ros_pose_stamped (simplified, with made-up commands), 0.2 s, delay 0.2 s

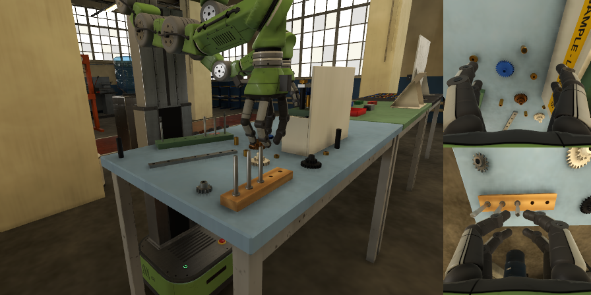R 668 -245 990, -1 0 -100, 0 100 0, 20, tips 19 -18 146, 18 18 146, -18 18 146, -18 -17 146. L 407 260 1009, 0 0 -100, 100 0 0, 126, tips 18 74 147, 18 -74 147, -18 -74 147, -18 74 147. Base. Camera 965 -683 1118, -68 68 -27, 72 70 -3
right_pose: {position: {x: 0.6676, y: -0.2448, z: 0.9898}, orientation: {x: 0.000, y: -1.000, z: -0.002, w: 0.007}}
right_gripper: {position: 0.0203}
right_thumb: {thumb_x: 0.0186, thumb_y: -0.0184, thumb_z: 0.1463}
right_index: {index_x: 0.0184, index_y: 0.0178, index_z: 0.1463}
right_middle: {middle_x: -0.0184, middle_y: 0.0175, middle_z: 0.1463}
right_ring: {ring_x: -0.0184, ring_y: -0.0173, ring_z: 0.1462}
left_pose: {position: {x: 0.4070, y: 0.2599, z: 1.0087}, orientation: {x: 0.708, y: 0.706, z: -0.001, w: 0.000}}
left_gripper: {position: 0.1261}
left_thumb: {thumb_x: 0.0184, thumb_y: 0.0740, thumb_z: 0.1466}
left_index: {index_x: 0.0184, index_y: -0.0741, index_z: 0.1465}
left_middle: {middle_x: -0.0184, middle_y: -0.0741, middle_z: 0.1465}
left_ring: {ring_x: -0.0184, ring_y: 0.0741, ring_z: 0.1465}
base: {forward: 0.0000, left: 0.0000, turn_left: 0.000}

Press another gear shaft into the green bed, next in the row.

right_pose: {position: {x: 0.6740, y: -0.2425, z: 0.9878}, orientation: {x: 0.000, y: -1.000, z: -0.001, w: 0.000}}
right_gripper: {position: 0.0209}
right_thumb: {thumb_x: 0.0186, thumb_y: -0.0185, thumb_z: 0.1462}
right_index: {index_x: 0.0184, index_y: 0.0181, index_z: 0.1461}
right_middle: {middle_x: -0.0184, middle_y: 0.0172, middle_z: 0.1463}
right_ring: {ring_x: -0.0184, ring_y: -0.0174, ring_z: 0.1461}
left_pose: {position: {x: 0.4065, y: 0.2600, z: 1.0088}, orientation: {x: 0.708, y: 0.706, z: -0.002, w: 0.000}}
